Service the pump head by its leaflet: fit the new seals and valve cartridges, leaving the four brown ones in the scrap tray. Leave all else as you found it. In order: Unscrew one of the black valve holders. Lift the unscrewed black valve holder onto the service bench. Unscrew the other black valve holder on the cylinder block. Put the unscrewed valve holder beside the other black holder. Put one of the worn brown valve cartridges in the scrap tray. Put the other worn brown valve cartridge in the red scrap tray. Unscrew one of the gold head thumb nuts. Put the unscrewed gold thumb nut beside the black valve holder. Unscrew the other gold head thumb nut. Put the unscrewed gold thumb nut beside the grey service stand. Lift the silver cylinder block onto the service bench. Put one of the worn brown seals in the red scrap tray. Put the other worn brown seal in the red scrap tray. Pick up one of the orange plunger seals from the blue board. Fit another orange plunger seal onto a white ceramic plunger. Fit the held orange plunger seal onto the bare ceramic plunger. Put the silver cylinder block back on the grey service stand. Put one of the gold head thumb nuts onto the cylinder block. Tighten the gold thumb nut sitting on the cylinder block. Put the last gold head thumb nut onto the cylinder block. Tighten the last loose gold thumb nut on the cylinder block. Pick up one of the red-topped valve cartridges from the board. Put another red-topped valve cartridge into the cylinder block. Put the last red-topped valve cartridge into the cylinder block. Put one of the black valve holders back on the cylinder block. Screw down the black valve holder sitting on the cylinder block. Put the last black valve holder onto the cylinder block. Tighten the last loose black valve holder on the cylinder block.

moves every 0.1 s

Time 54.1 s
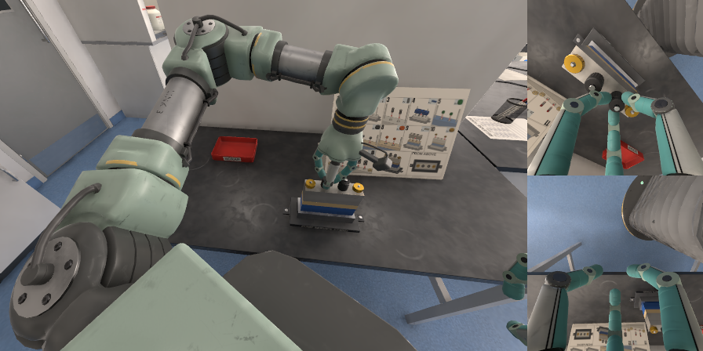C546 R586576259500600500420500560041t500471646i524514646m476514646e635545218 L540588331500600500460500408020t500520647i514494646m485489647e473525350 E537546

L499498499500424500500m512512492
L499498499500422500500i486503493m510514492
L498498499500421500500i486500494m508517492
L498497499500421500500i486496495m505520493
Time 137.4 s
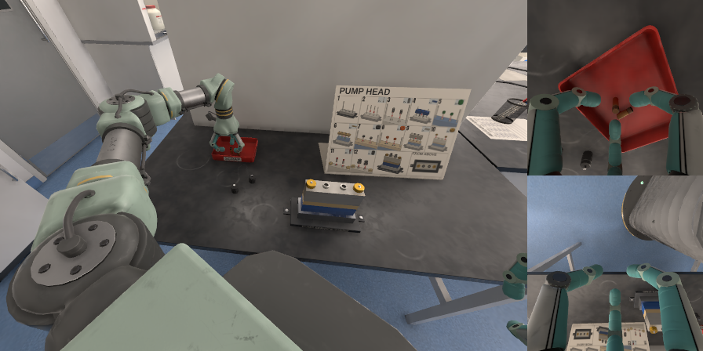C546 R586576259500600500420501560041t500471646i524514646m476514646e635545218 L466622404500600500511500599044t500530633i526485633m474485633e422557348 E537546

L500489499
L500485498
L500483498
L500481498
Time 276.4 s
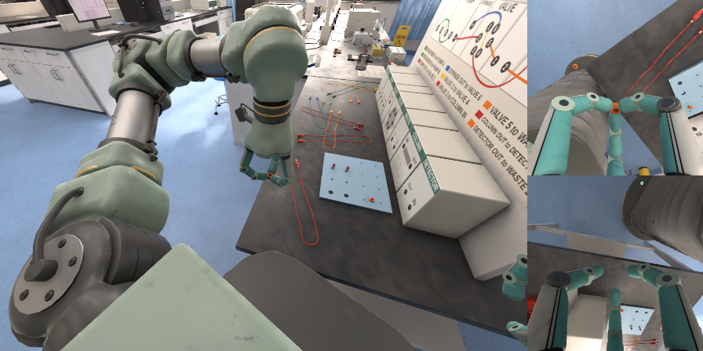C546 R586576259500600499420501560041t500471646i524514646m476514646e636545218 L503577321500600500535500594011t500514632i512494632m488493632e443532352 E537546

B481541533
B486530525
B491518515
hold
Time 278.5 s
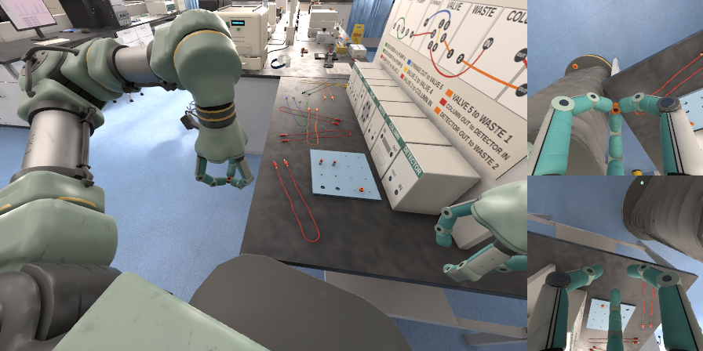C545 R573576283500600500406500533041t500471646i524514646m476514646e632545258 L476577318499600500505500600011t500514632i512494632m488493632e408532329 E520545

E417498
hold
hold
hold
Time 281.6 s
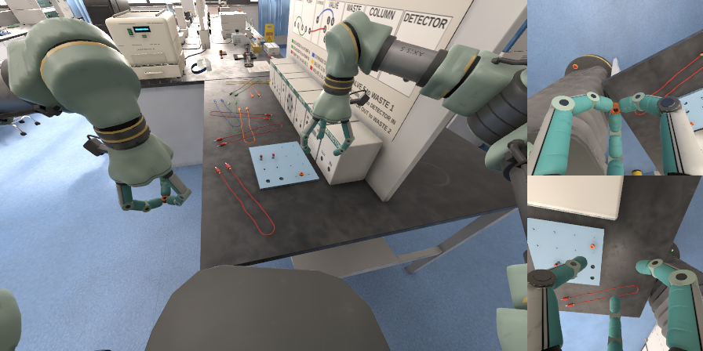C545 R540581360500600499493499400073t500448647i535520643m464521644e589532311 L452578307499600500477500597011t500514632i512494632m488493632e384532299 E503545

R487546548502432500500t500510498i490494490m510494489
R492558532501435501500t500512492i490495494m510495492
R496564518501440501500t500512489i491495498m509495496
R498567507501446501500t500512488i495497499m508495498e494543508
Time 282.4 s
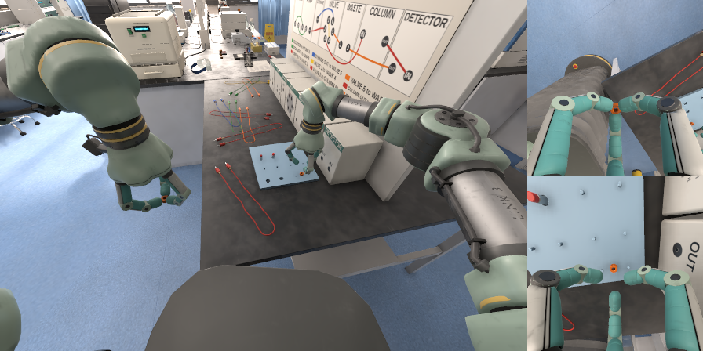C545 R536615374500600500590500455032t500473633i519511633m481511633e578550318 L452577307499600500477500597011t500514632i512494632m488493632e384532298 E503545

Rt500505500
Rt500503499i498499499m501499499
Rt500506497i493496496m506496496
Rt500501500i498499499m502499499
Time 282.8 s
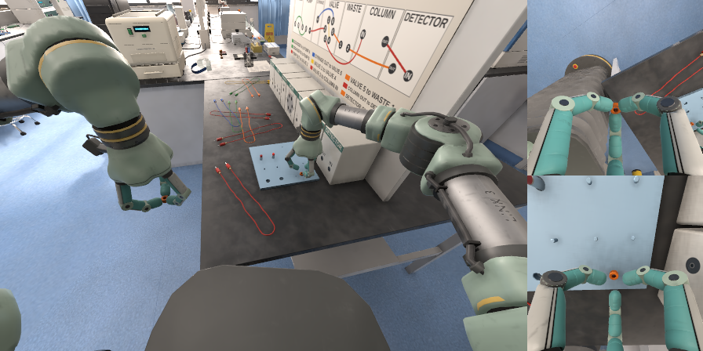C545 R536621374500600500595500467024t500479632i516509632m483510632e578553318 L452577307499600500477500597011t500514632i512494632m488493632e384532298 E503545

Rt500504499i494497497m506497497
Rt500499502i504502502m497502502
R501499498
hold
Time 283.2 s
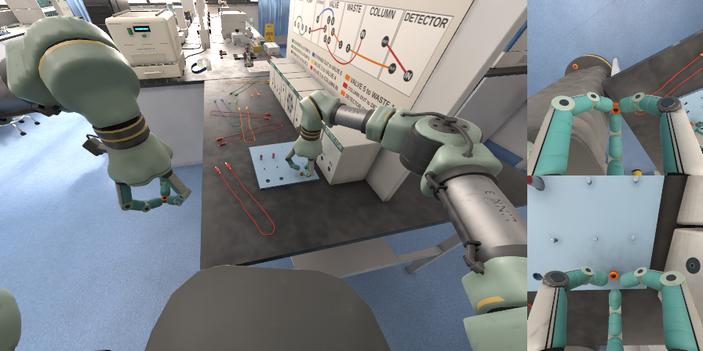C545 R536621374500600500595500467021t500480632i516509632m484509631e578553318 L452577307499600500477500597011t500514632i512494632m488493632e384532298 E503545

hold
hold
R500500498
R499503498
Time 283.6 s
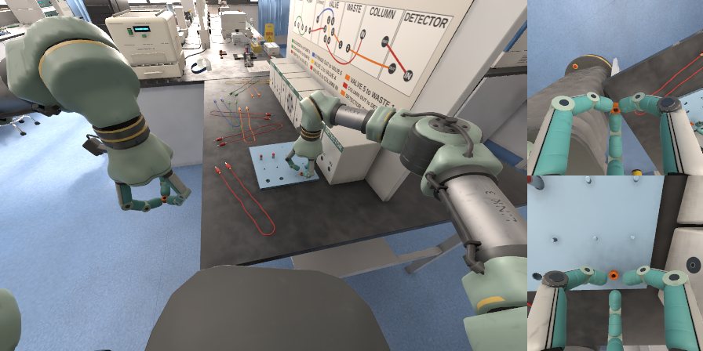C545 R536621374500600500594500467025t500480633i518510632m483510632e578553318 L452577307499600500477500597011t500514632i512494632m488493632e384532298 E503545

R499506498
R500508498
R501509499 Li498500499m501502499
R501509499
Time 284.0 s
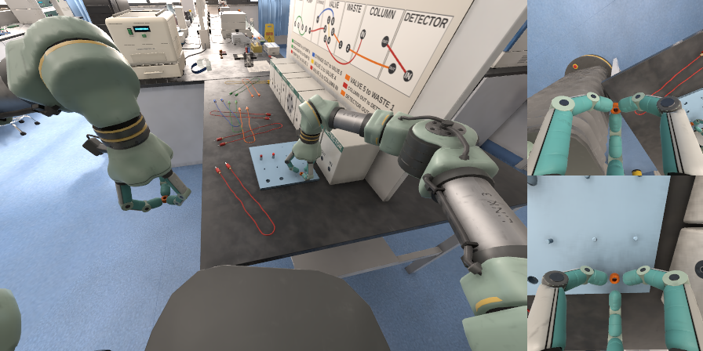C545 R535624374500600500594500467025t500480633i518510632m483510632e578554318 L452577307499600500477500597011t500514632i512494632m487494632e384532298 E503545

R500507499
R500506498
hold
hold
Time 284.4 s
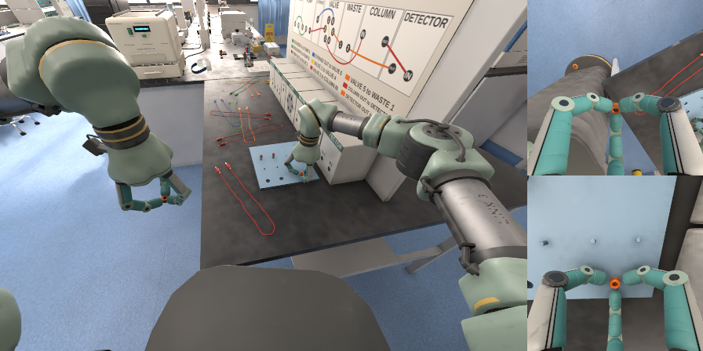C545 R535626374500600500594500467025t500480633i518510632m483510632e578556318 L452577307499600500477500597011t500514632i511494632m487494632e384532298 E503545

hold
R500499500
R499499500
hold
hold
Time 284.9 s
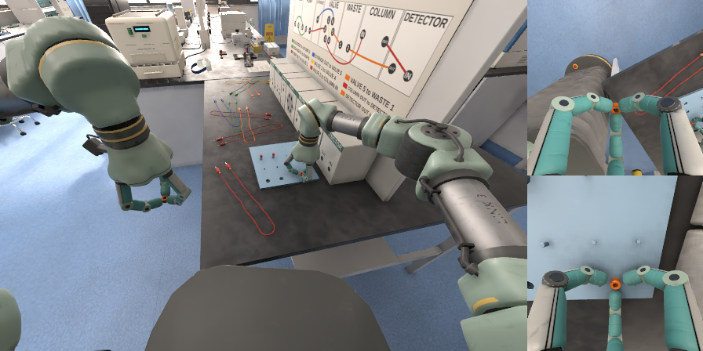C545 R535626374500600500594500467025t500480632i518510632m483510632e577556318 L452577307499600500477500597011t500514632i511494632m487494632e384532298 E503545

hold
Rt500504500i496498500m503498500
Rt500505500m504498500
Rt500505500i496498500
Rt500504500i496498500m504498500
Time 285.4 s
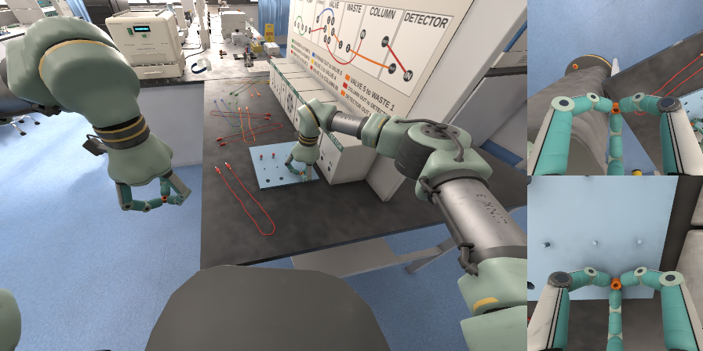C545 R535626374500600500594500467016t500485632i514508632m486508632e577556318 L452577307499600500477500597011t500514632i511494632m487494632e384532298 E503545

Rt500504500i496498500m504498500
Ri496498500m504497500 Li499502499m502500499
Ri498499500m502499500
Rt500501499i498499498m502498498
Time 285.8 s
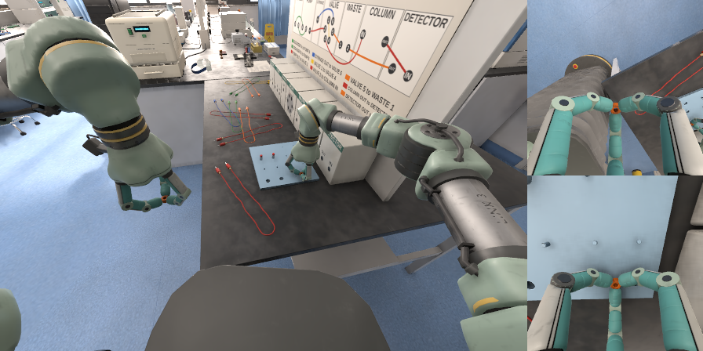C545 R535626374500600500594500467011t500487633i512507633m488507633e577556318 L452577307499600500477500597011t500514632i512494632m488493632e384532298 E503545

Ri497499498
R501499499
R501496499i498499499
R501494499m502499499
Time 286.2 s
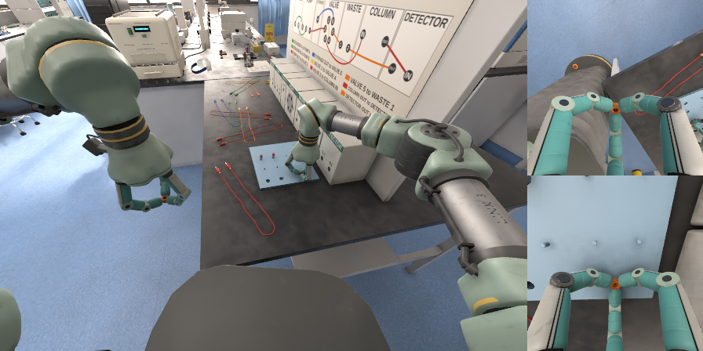C545 R535626374500600500594500467011t500487632i512507632m488507632e577556318 L452577307499600500477500597011t500514632i512494632m488493632e384532298 E503545

R501491498
R501488498
R500484498
R500481499
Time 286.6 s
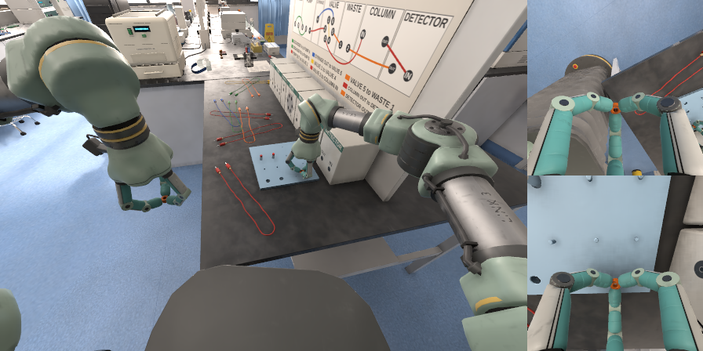C545 R535622374500600500594500467011t500487632i512507632m488507632e578554318 L452577307499600500477500597011t500514632i512494632m488493632e384532298 E503545

R500480499
R500484499
R501490498
R501495499
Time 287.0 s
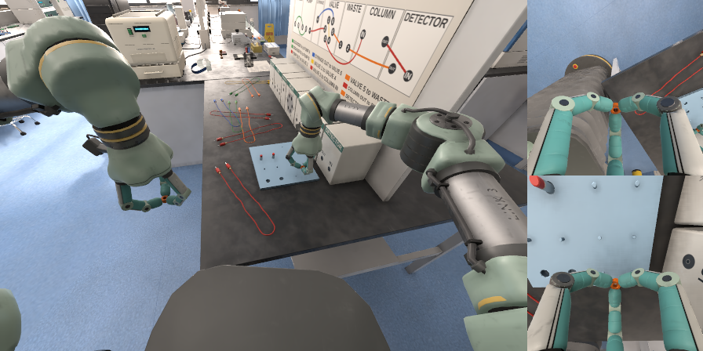C545 R535618374500600500594500467011t500487632i512507632m488507632e578551318 L452577307499600500477500597011t500514632i512494632m488493632e384532298 E503545

R501497499
hold
hold
R501490499500501500500
R501480499500503500500
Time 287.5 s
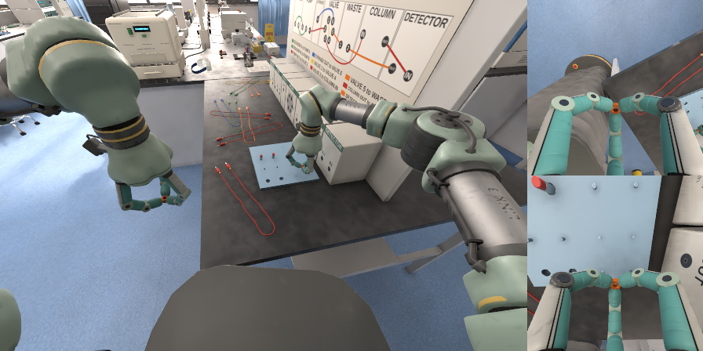C545 R535617374500600500594500467011t500487632i512507632m488507632e578550318 L452577307499600500477500597011t500514632i512494632m488493632e384532298 E503545

R501465499500510500500
R501454496500518500500
R504444485500529500500
R507442470500537500500 Li498501499m501502499
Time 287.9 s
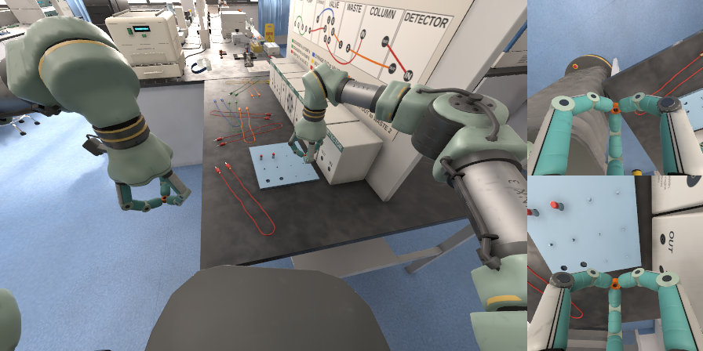C545 R535605373500600500588500452011t500487632i512507632m488507632e579542317 L452577307499600500477500597011t500514632i512494632m488493632e384532298 E503545

R514451451500540500500e541476482
R519463437500540500500e552487477
R522474428500539500500
R523478424499539500500
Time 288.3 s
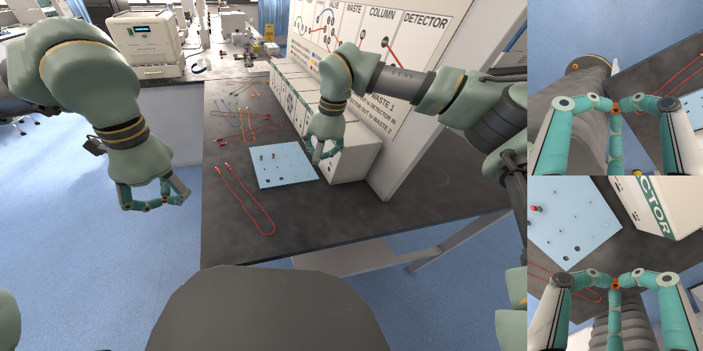C545 R540590353500600501554501416011t500487632i512507632m488507632e594536310 L452577307500600500477500597011t500514632i511494632m487494632e384532298 E503545

R524478422499539500500i499498499m503500499
R525477421499539500500
R525476421499539500500
R525477421499538500500
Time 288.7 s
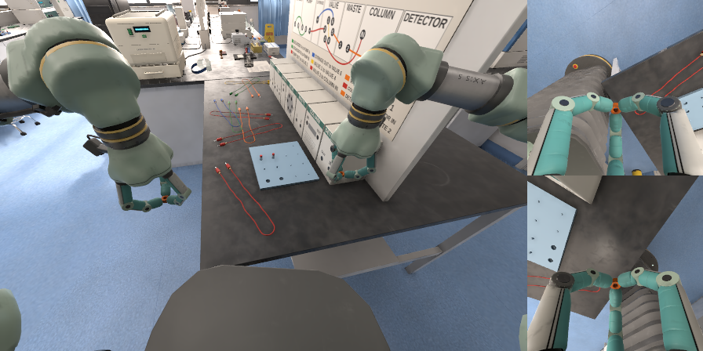C545 R548583329500600501514501401011t500487632i513506632m489508632e610535300 L452577307500600500477500597011t500514632i511494632m487494632e384533299 E503545

R523478425499537500500
R522480430499534500500
R518484441499529500500
R514489454499523500500t500501499i498500499m502498498
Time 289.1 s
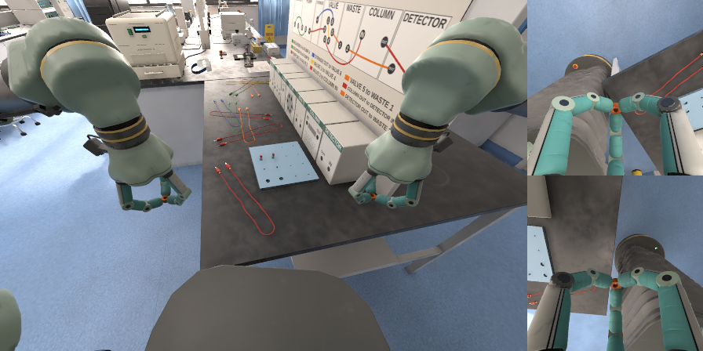C545 R555577307500600502477502403011t500487632i513506632m489508632e620535291 L452577307499600500477500597011t500514632i511494632m487494632e384533299 E503545

R509494470499514500500
hold
hold
hold
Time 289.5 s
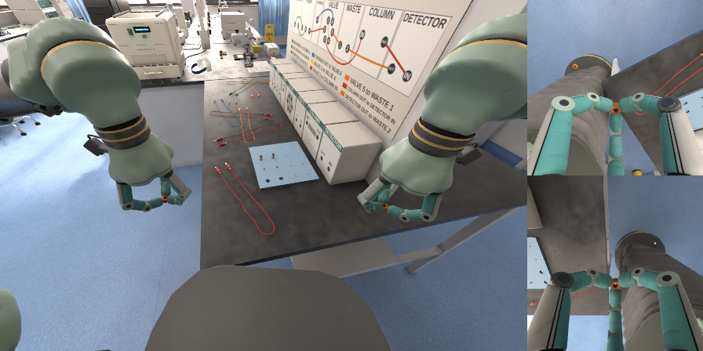C545 R556576302500600501468501405011t500487632i512506632m489507632e623535288 L452577307499600500477500597011t500514632i511494632m487494632e384533299 E503545

R500499499499500500500
hold
hold
B500499500
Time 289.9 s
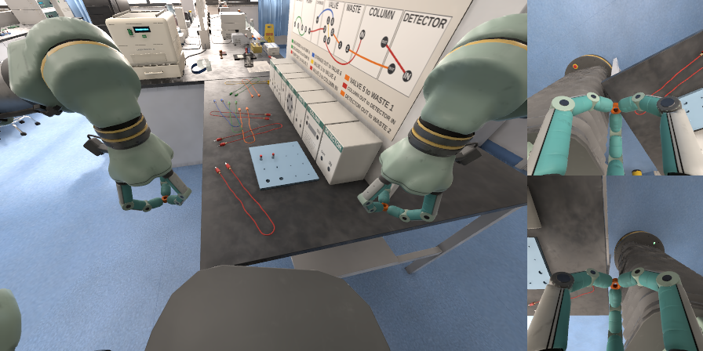C545 R557576302500600500468500405011t500487632i512506632m489507632e623535288 L452577307499600500477500597011t500514632i511494632m487494632e384533299 E503545

B500496500
B501491501
B502485502
Ri497500499m501499499 B502480503
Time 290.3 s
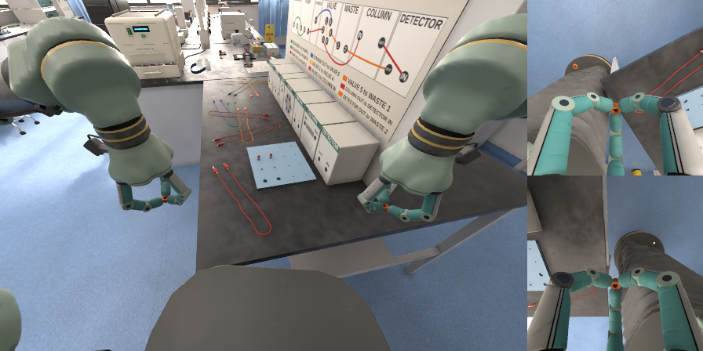C545 R557576302501600500469500405011t500487632i512506632m489507632e624535288 L452578307500600500477500597011t500514632i511494632m487494632e385533299 E503545

R503500499 B502476503
B503471503
B503466503
B504462504
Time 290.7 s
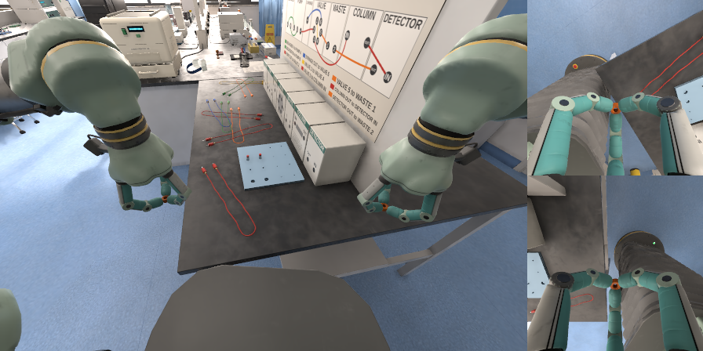C545 R557576302501600500468500405011t500487632i512507632m488507632e621535288 L452578307500600500477500597011t500514632i511494632m487494632e382533299 E503545

B504458505
B505454506
B505450506
B506446506
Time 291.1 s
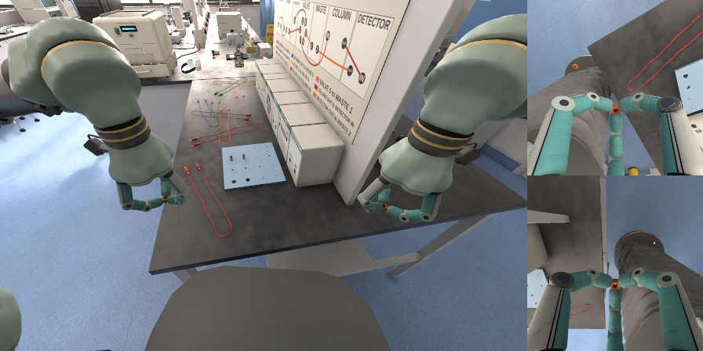C545 R557576302501600500468500405011t500487632i512507632m488507632e620535288 L452578307500600500477500597011t500514632i511494632m487494632e381533299 E503545

B506442506
B506439507
Li499502499m502500499 B506437507
B507434507
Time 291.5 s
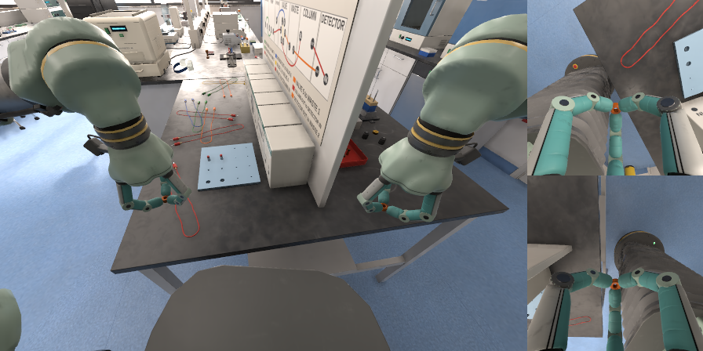C545 R557576302500600500468500405011t500487632i512507632m488507632e619535288 L452577307499600500477500597011t500514632i512494632m488493632e380533299 E503545

B507432507
B507430508
B507428508
B508426509
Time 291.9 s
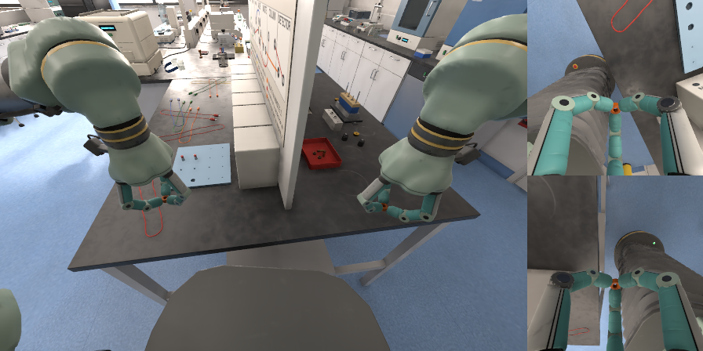C545 R557576302500600500468500405011t500487632i512507632m488507632e619535288 L452578307500600500477500597011t500514632i512495632m488493632e380533299 E503545

Ri499498499 B508425509
B508425509
B507425508
B508425508
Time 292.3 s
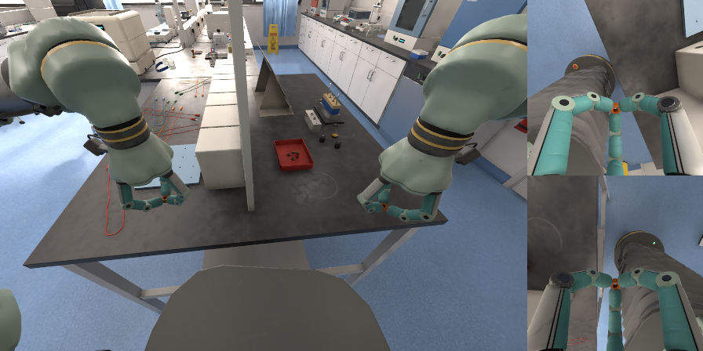C545 R556576302500600500468500405011t500487632i512506632m488507632e619535288 L452577307499600500477500597011t500514632i512495632m488493632e380533299 E503545

B508425508
B508425509
B507426509
Li498500499m501502499 B507428508
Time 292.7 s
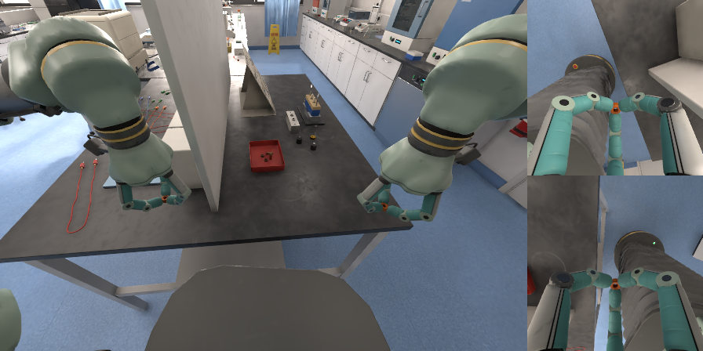C545 R556577302500600500468500405011t500487632i512506632m488507632e619535287 L451577307499600500477500597011t500514632i512495632m488493632e380533299 E503545

B507430507
B507431508
B507433508
Ri498500499 B507436507
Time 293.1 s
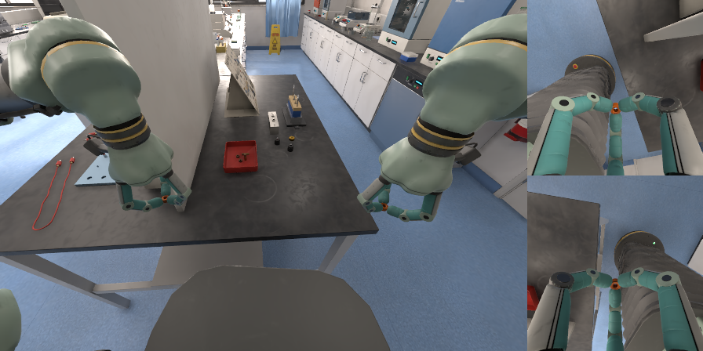C545 R556576302500600500468500405011t500487632i512506632m488507632e619535288 L451577307499600500477500597011t500514632i511494632m487494632e380533299 E503545

B506439506
B506442507
B506446507
B505450506
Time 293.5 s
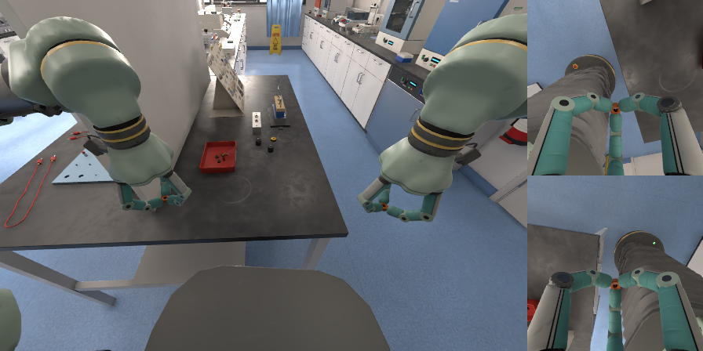C545 R556577302500600500468500405011t500487632i512507632m488507632e619535288 L451577307499600500477500597011t500514632i511494632m487494632e380533299 E503545

B504453505
B504457505
B504461504
B504466504
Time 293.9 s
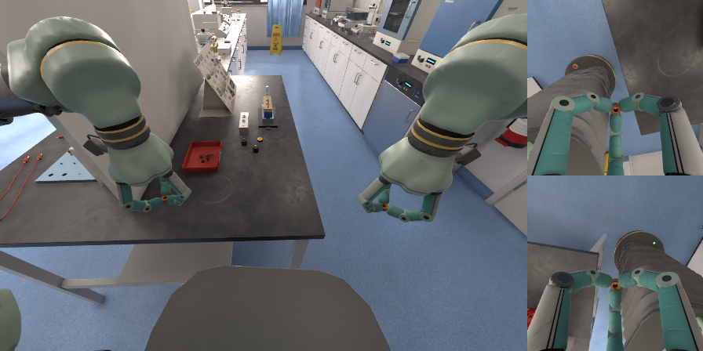C545 R556577302500600500469500405011t500487632i512507632m488507632e620535288 L451577307499600500477500597011t500514632i511494632m487494632e381533299 E503545

B503470503
B502475503
B502480502
R498498498 B502485502
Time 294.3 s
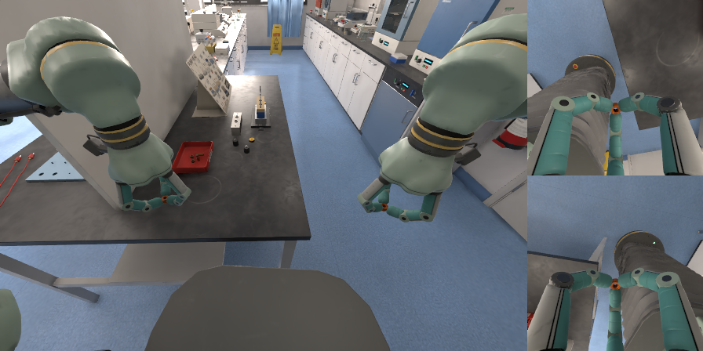C545 R556576302500600500468500405011t500487632i512507632m488507632e621535288 L451577307499600500477500597011t500514632i511494632m487494632e382533299 E503545

B501490501
B500495501
B500497502
Lt500498499i499502499m502500499 B501494506
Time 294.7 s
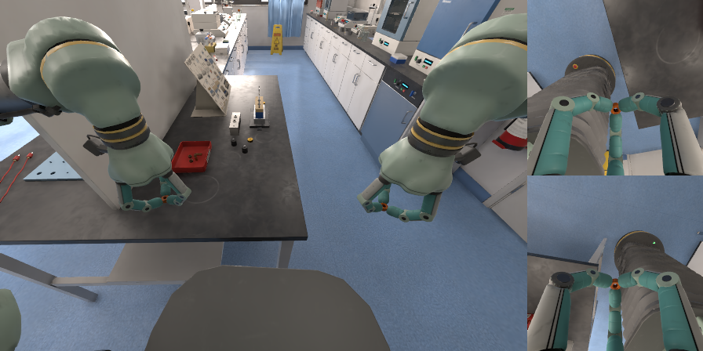C545 R556576302500600500469500405011t500487632i512507632m488507632e622535288 L452577307499600500477500597011t500514632i511494632m487494632e384533299 E503545

B503488512
B504481519
B505475526
B507469532
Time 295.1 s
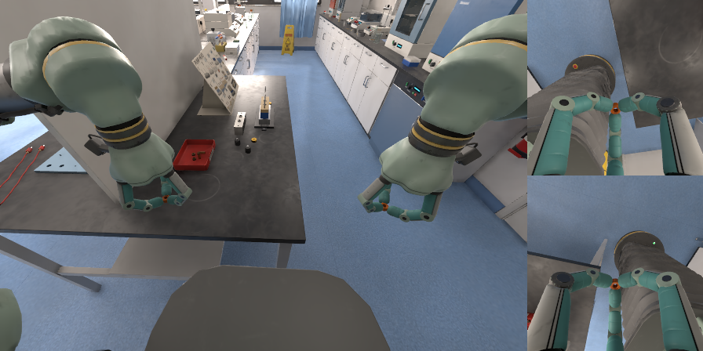C545 R557576302500600500468500405011t500487632i512507632m488507632e622535286 L452578307499600500477500597011t500514632i512495632m488493632e384532300 E503545

B508463537
B509458543
B511453548
B513449553
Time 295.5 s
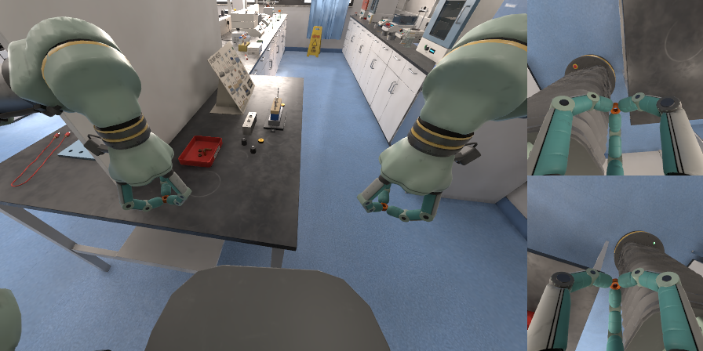C545 R557576302501600500468500405011t500487632i512507632m488507632e622535286 L452578308500600500477500597011t500514632i512495632m488493632e383533301 E503545

B514444558
B515440562
B516437565
B516434568
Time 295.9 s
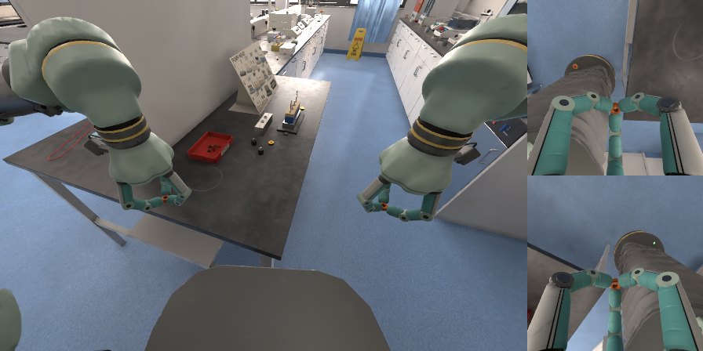C545 R556576302500600500468500405011t500487632i512507632m488507632e621535285 L452577308499600500477500597011t500514632i512495632m488493632e382533302 E503545

B517432571
B518430573
B519429574
B519428575
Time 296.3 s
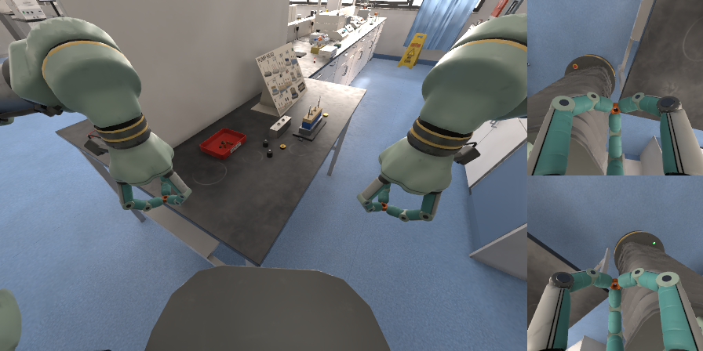C545 R556576303500600500468500405011t500487632i512507632m488507632e620535285 L452577308499600500477500597011t500514632i512495632m488493632e382533302 E503545

Li498500499m501502499 B519427575
B519427575
B518429574
B518430572
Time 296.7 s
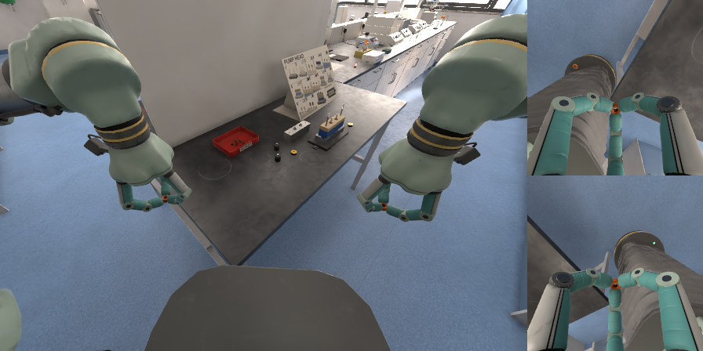C545 R556576302500600500468500405011t500487632i512507632m488507632e620535285 L451577308499600500477500597011t500514632i511494632m487494632e381533302 E503545

B517432570
B517434568
B516437565
B515440562
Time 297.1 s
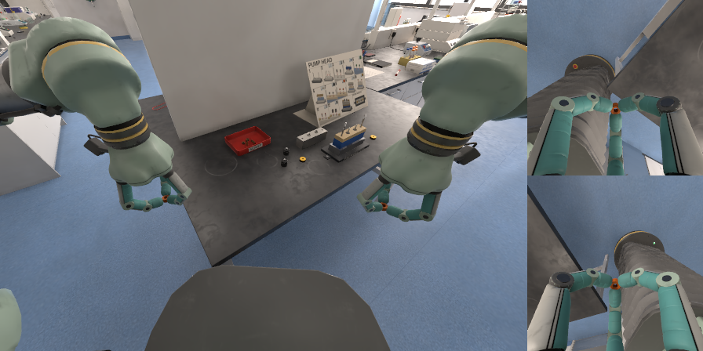C545 R556576302500600500468500405011t500487632i512507632m488507632e620535285 L451577308499600500477500597011t500514632i511494632m487494632e382533301 E503545

B513445558
B512449553
B511453548
Li499502499 B510458543
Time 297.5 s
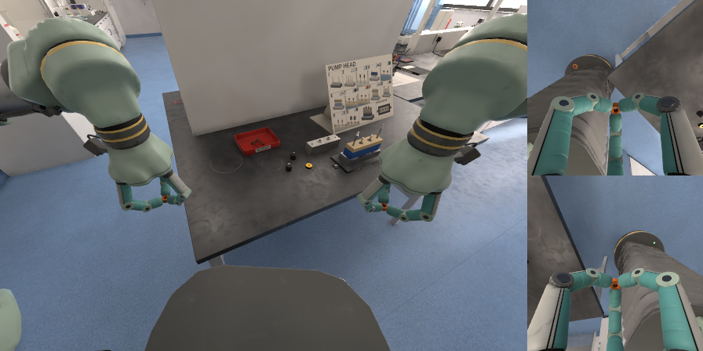C545 R556576302500600500469500405011t500487632i512507632m488507632e621535286 L451577307499600500477500597011t500514632i511494632m487494632e382533300 E503545

B508464537
B507470531
B505475525
B504481519
